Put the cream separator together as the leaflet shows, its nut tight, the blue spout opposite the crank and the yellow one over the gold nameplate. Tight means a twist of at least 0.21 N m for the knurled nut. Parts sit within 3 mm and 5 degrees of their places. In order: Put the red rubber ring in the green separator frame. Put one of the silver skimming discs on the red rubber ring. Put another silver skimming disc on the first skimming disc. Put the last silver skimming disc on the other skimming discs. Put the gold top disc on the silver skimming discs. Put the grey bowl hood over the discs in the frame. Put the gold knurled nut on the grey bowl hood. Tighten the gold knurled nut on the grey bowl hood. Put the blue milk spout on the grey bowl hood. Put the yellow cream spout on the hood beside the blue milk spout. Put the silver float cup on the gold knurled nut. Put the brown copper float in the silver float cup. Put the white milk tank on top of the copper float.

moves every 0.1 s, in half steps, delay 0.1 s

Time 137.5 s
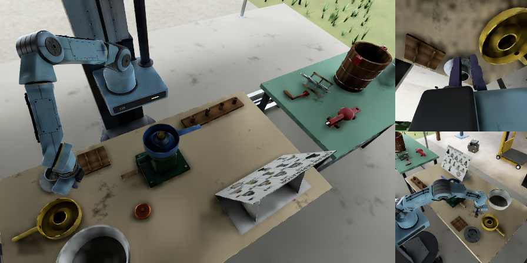C553 R401720337500600500477500403015e387624402

R465542469e481550478
R482530483e491532486
R495518495e496516493
R500508498
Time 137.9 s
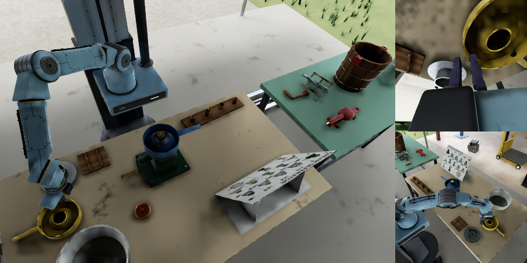C553 R394729332501600500476501403015e384632398

R500504500
hold
hold
hold
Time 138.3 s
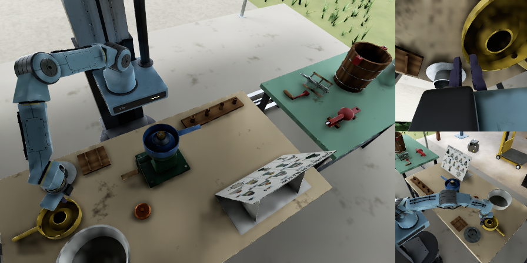C553 R394730332500600500476500403015e384632398

hold
R500506500
R500512502
R500520502
R500524500
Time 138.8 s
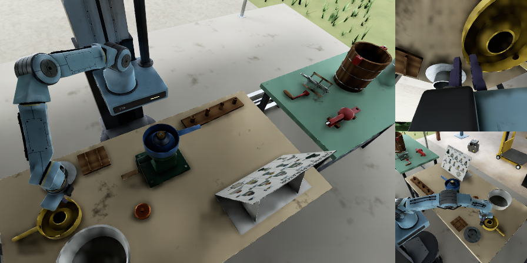C553 R394732332500600500476500403015e384634397

R500524500
R500522500
R500518500
R500514498
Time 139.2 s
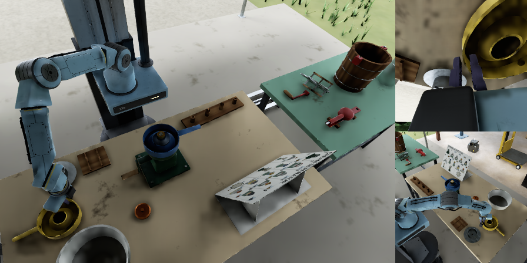C553 R394737332500600500476500403015e384637396

R499508496
R499504496
R500502498
hold
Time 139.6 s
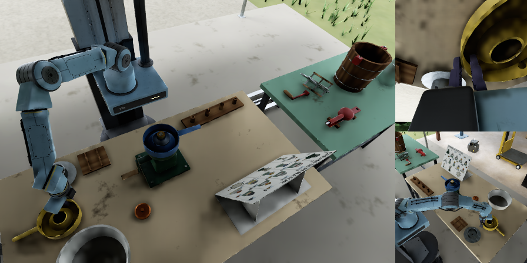C553 R394738331500600500476500403015e384638395

R500500500500500500485
hold
hold
hold
hold
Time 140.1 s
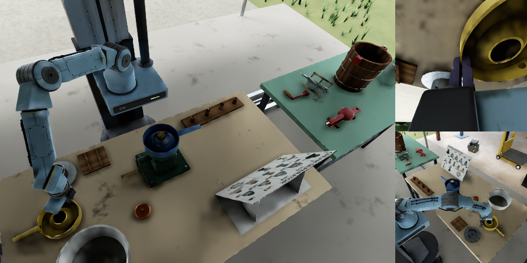C553 R394738331500600500476500403003e384638396

hold
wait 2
R502498500
R502492500
R502480500
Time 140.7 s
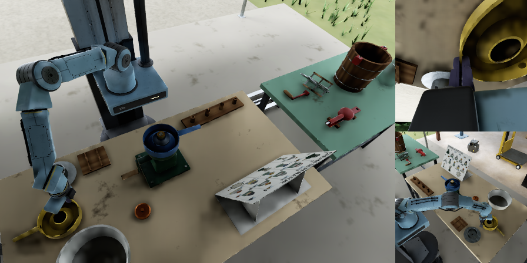C553 R394738331500600500476500403002e384637396

R502468502498502500500
R514454507498508500500
R532442514498514500500
R554436523500522500500
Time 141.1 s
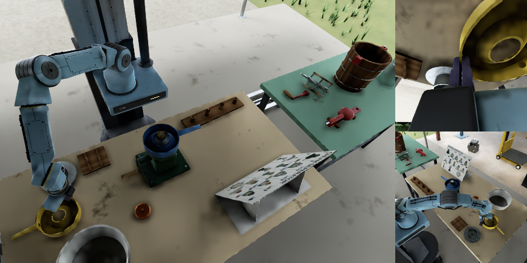C553 R396730332500600500472500404002e386630399

R570434532500532500500
R586434539500538500500
R593434541500540500500
R595434543500540502500e559440534
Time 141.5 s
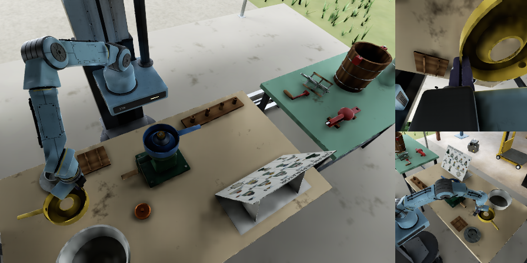C553 R413716339501600500449500414002e398615405

R595436543500540502500
R597436540500542500500
R595436541500542500500
R595436543500542500500
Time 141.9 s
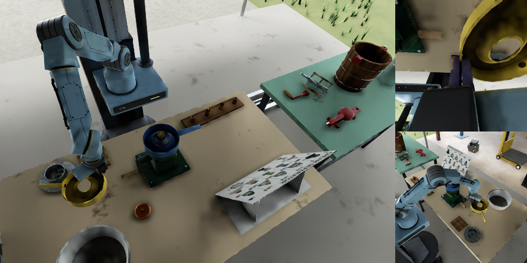C553 R434702348500600500424500435002e412604413

R595438543500540500500
R597436542500542500500
R597438540500542500500
R599438542500542500500
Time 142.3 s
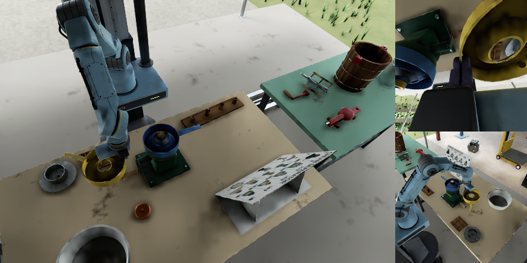C553 R455688357500600500408500462002e424596422

R600440544500542500500
R601450544500542500500
R601464544500544500500
R599480542500542500500e548500512
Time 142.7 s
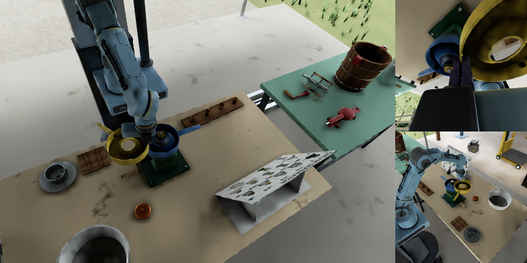C553 R477677366500600500400500493002e436593429

R595494543500540500500
R575514533500532500500
R555528525500524500500
R528534514500512500500
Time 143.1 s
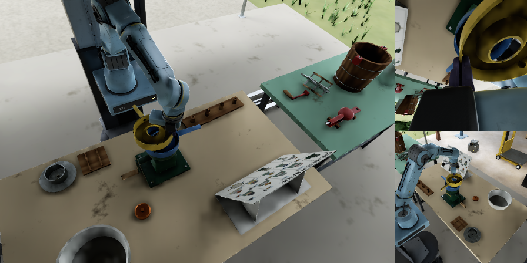C553 R496677374500600499402501521002e445595429

R509534504500504502500
R502524502
R500514500
R498504500
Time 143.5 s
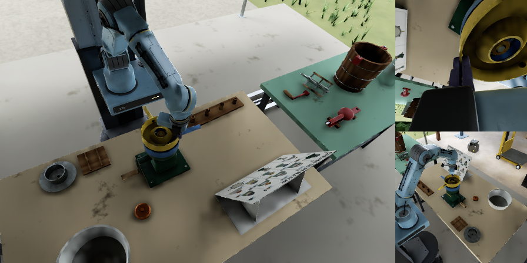C553 R498683375500600500403500524002e447596428

hold
hold
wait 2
R500502500500502502500
R500506502500504502500
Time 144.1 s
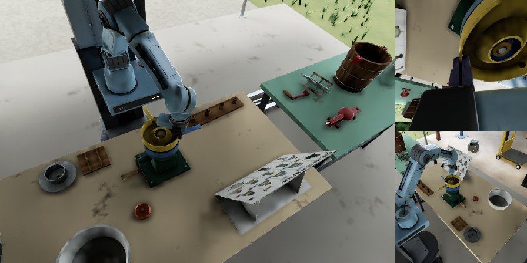C553 R498684375500600500403500525002e448596428

R500508502
R500506500
R502506498
R503506497
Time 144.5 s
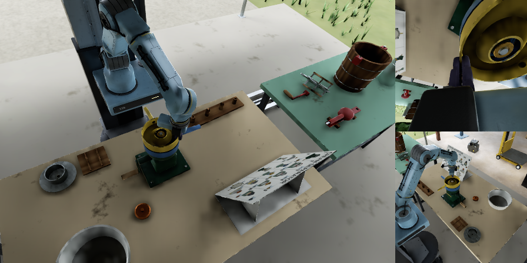C553 R498686375499600500403499526002e448597427

R502502502
R501500504
R499500506
R495500505
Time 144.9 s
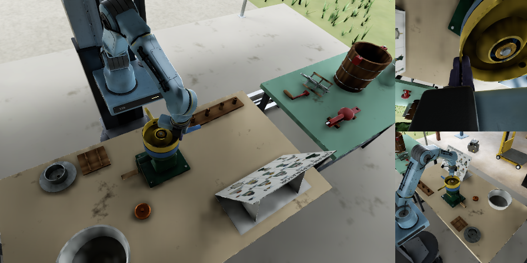C553 R499686376499600500403500526002e448597427

R494500501
R495500497
R499500494
R501500494
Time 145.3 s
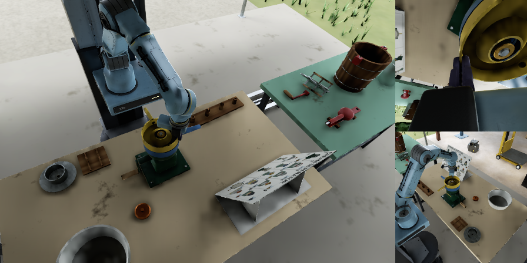C553 R498686375499600500403500526002e448597427

R502502498
R501504504
hold
R500502502
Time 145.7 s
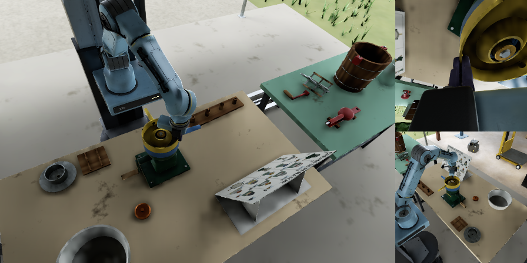C553 R498687375499600500403500526002e448597427

hold
hold
hold
R500500500500500500514
R500500500500500500506
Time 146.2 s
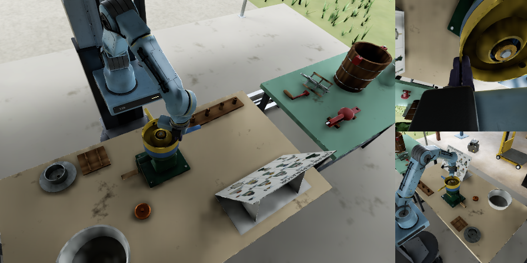C553 R498687375499600500403499526002e448597427

hold
hold
R500498500
R500496500
R502486500
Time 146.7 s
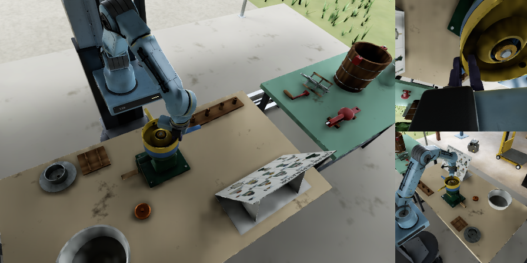C553 R498687375499600500403499526012e448597427

R502472500
R498460498
R491454498
R476458495500500500503
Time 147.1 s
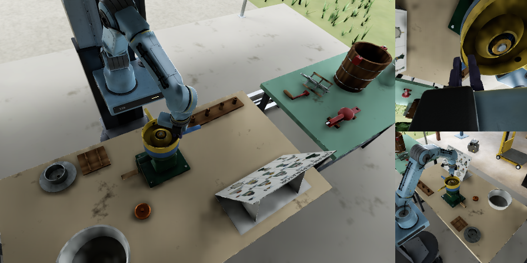C553 R498680375499600500403499526012e447595430

R453472492
R426488487500498500500
R400504483502496500500
R388516481
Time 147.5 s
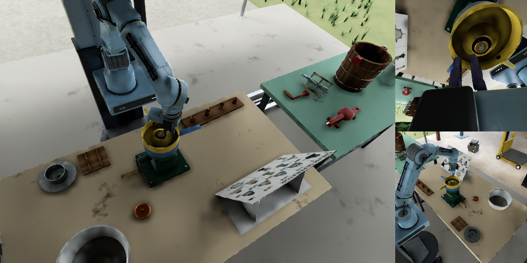C553 R486675373500600500403500525015e439591432

R383524480500498500500e443488502
R386530482500496500500
R385538478500496500500
R389546477
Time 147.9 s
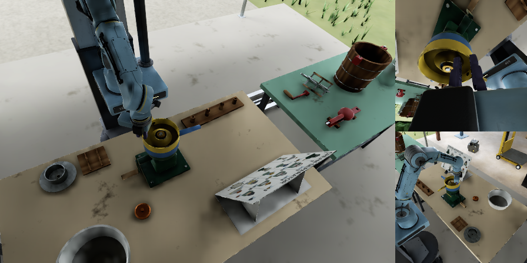C553 R460681369500600500403500522015e427589432

R393554480500498500500
R390558483500496500500
R394558484
R393558480498498502500
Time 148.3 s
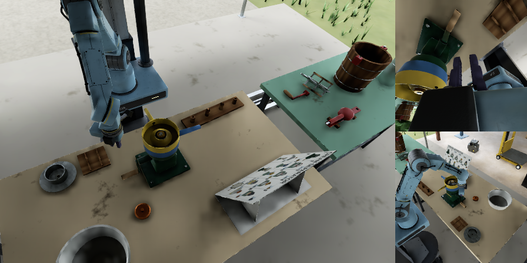C553 R436693366501600500402501520015e418592427

R391560479500498502500
R393560480500496500500e439532464
R393560480
R393560480498498500500
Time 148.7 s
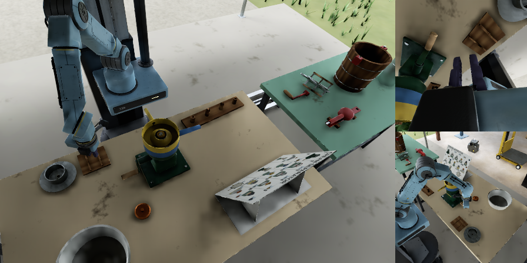C553 R416705362500600500402500518015e409597421

R395560480500496500500
R404558482
R415560484
R436552487498498500500
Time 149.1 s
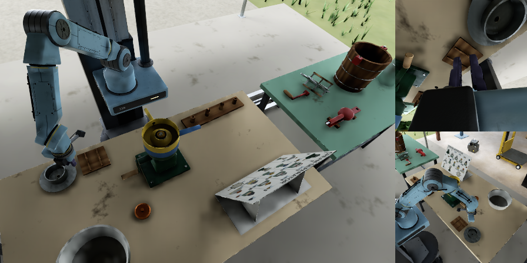C553 R391719358501600501401501516015e393609412

R455542491
R476528495
R491516498
R498510500
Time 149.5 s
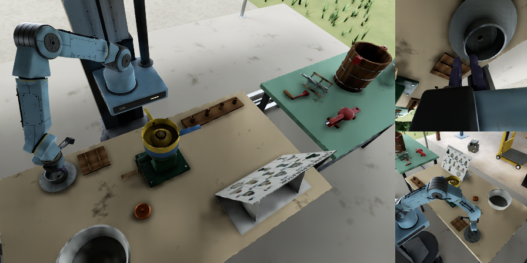C553 R382728357501600500401501515015e388614409

hold
hold
hold
hold
hold
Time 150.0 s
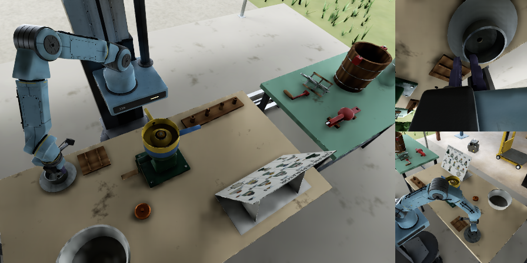C553 R382728357500600500401500515015e388615409

R500504498
R500510498
R500518498
R500522500
R500524500
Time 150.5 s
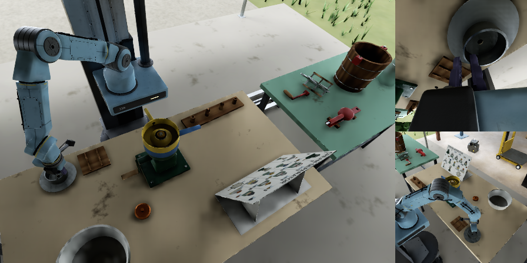C553 R382731356500600500401500515015e388617407

R500524500
R498518500
R496514501
R496508501
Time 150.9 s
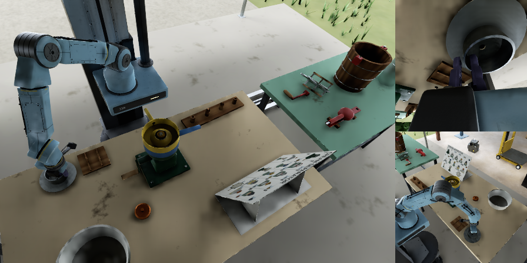C553 R382736356500600500401500515015e387620405

R496504501
hold
R498500500500500500485
hold
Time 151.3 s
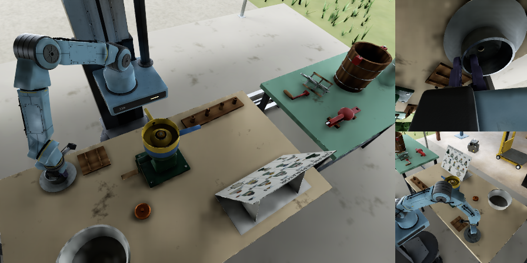C553 R382737356500600500401500515015e387620405

hold
hold
hold
hold
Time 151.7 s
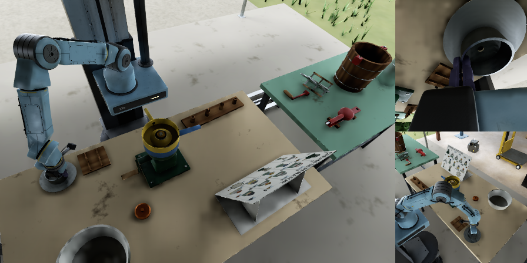C553 R381737356500600500401500515003e387620405

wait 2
R502496500
R502492500
R500482500
R502470502
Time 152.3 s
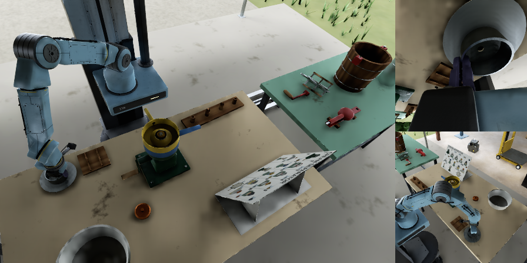C553 R382735356501600500401501515003e387619406

R513456503
R528446504
R549436510
R567432514e540448534
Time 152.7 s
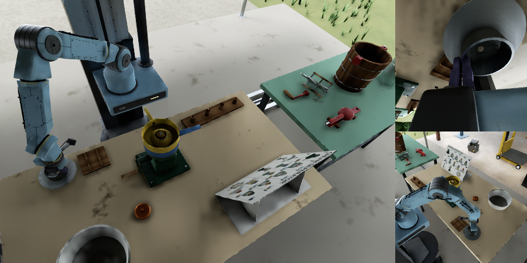C553 R386725357500600500401501515003e392611411

R582428519e547448537
R586430520e552450540
R591426521e556450543
R591426521e552454544
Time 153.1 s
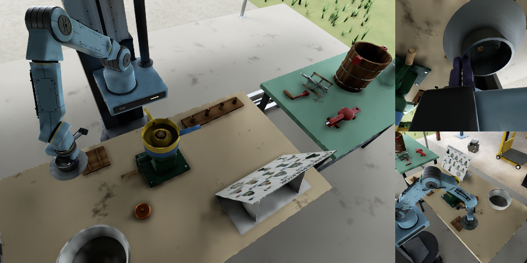C553 R404710361500600500401500515003e403599419

R593424521e551458544
R590428519e546466543
R592428519e544470542
R592428519e539474541
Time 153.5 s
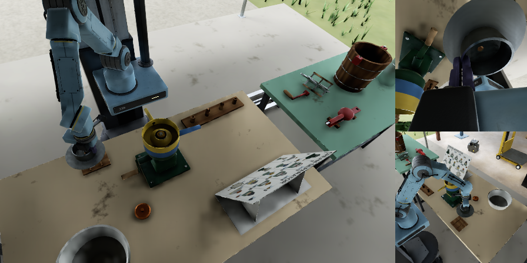C553 R423694365500600500401500515003e414591429

R590426519
R590428519
R592438519
R596446520
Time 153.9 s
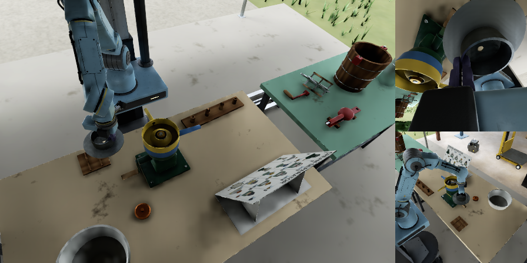C553 R443678369500600500401500515003e422587437

R603460523
R608474526
R612488525
R609494523
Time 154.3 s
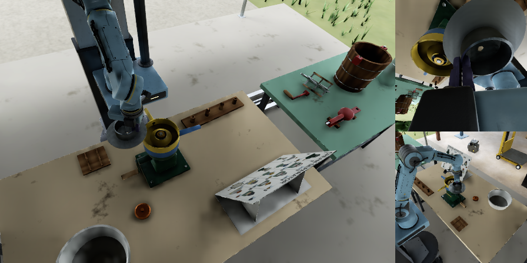C553 R466671374500600500401500515003e430587438

R601500521
R584506519
R562510513
R539512508
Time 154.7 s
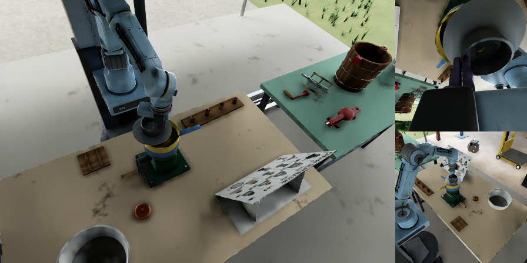C553 R487672378500600500401500515003e439590435

R517512502
R506510501
hold
R500500500500500502500
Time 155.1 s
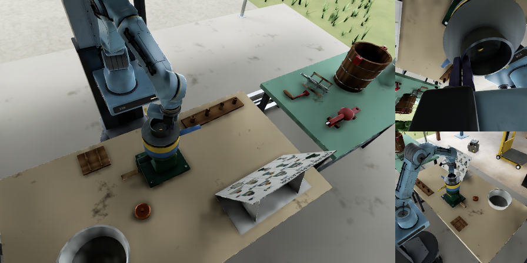C553 R490674378501600500401501515003e440590434

hold
hold
R498500500
hold
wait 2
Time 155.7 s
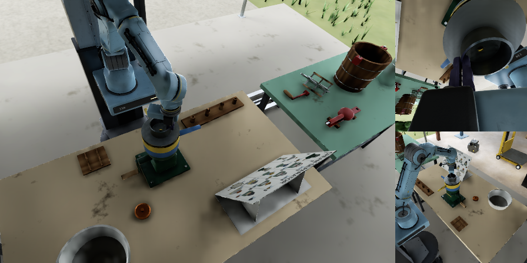C553 R490674378500600500401500515003e440591434

R500502500
R502504500
R502506500
R500506500e494502493
R500506498
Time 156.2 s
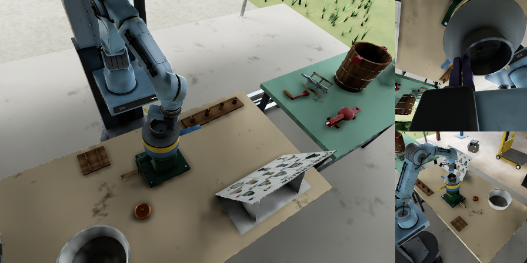C553 R490675378500600500401500515003e440591433

R501504496
R504502501
R503500505
R499500506
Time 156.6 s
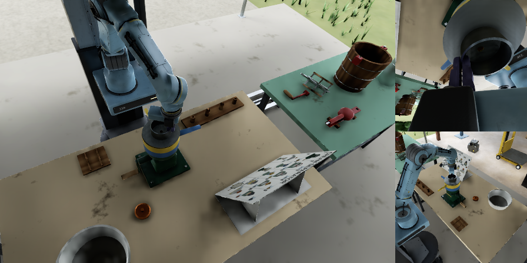C553 R491676378500600500401500515003e440591432

R495500503
R494500499
R495500497
R499500494
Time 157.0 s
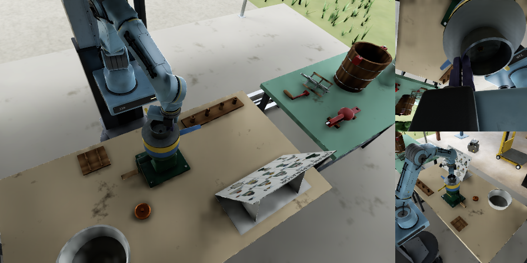C553 R490676378500600500401500515003e440591433

R501502496
R502502500
R503502503
hold
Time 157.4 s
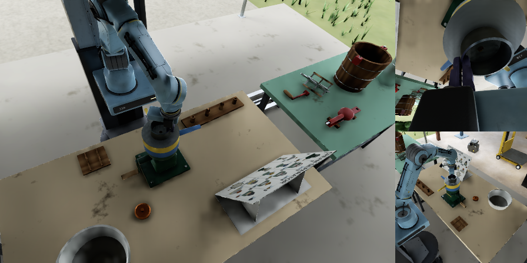C553 R490677378500600500401500515003e440591432

R500502500
hold
hold
hold
R500500500500500500514
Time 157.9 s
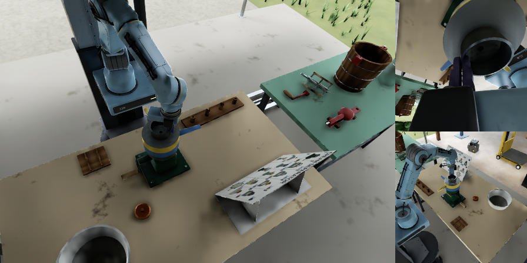C553 R490677378500600500401500515003e440592432

R500500500500500500506
hold
hold
hold
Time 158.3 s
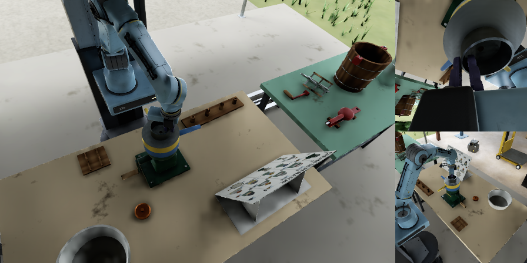C553 R490677378500600500401500515012e440592432

R500496500
R502490500
R502476500
R502466500
R497458495500498500500
